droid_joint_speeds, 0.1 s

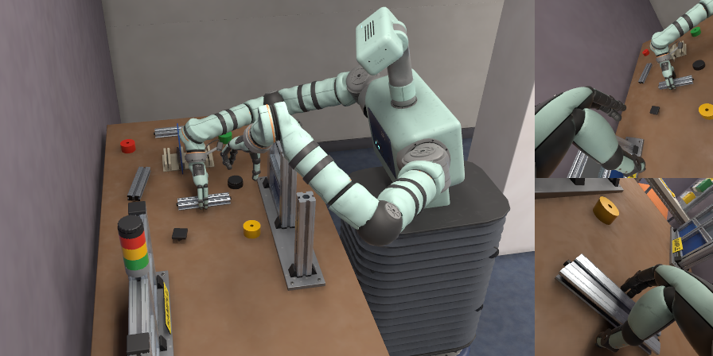R joints 71 42 -46 60 123 -86 -42, 625 -159 17, 0 0 -100, 4 100 0, 62, tips 13 2 104, 18 77 105, 3 77 105. L joints 93 74 -37 96 135 -99 35, 545 200 360, -4 -9 -100, -69 72 -4, 63, tips 5 -4 104, 18 -83 106, 3 -75 106. Torso joints 148. Base. Camera 696 1326 1142, -15 -80 -58, -98 18 0

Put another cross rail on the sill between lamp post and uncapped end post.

[0.00, 0.00, 0.00, 0.00, 0.00, 0.00, 0.00, 0.27, 0.010, 0.064, 0.000, 0.000, -0.061, 0.000, 0.000, -0.066, 0.000, 0.00, 0.00, 0.00, 0.00, 0.00, 0.00, 0.00, 0.23, 0.000, 0.000, 0.000, 0.000, 0.000, 0.000, 0.000, 0.000, 0.000, 0.000, 0.000, 0.000, 0.00]
